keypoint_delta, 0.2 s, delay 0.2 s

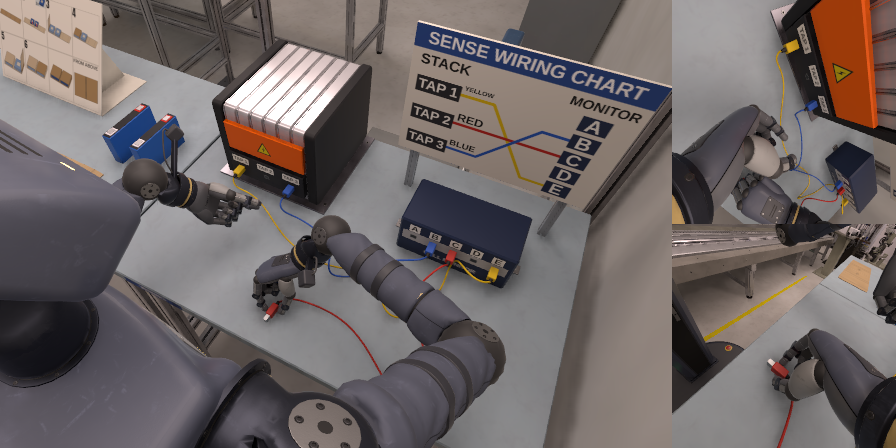R -124 824 399, -8 94 -34, -98 0 21, 9, tips 15 30 124, 16 65 125, 7 44 65, -10 42 59, -22 41 53. L -168 706 575, 96 29 -1, 26 -85 -46, 14, tips 15 -27 124, 15 -67 125, 6 -44 75, -10 -40 66, -22 -39 59. Base. Camera 1692, 0 80 60, 100 -1 0

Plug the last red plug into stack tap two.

R521442512501500496494501504t500498500i499502500m500500507r500499505l500499505 L527487517459536400474531425t500500500i500499500m500500500r500500499l501500500 B500500500
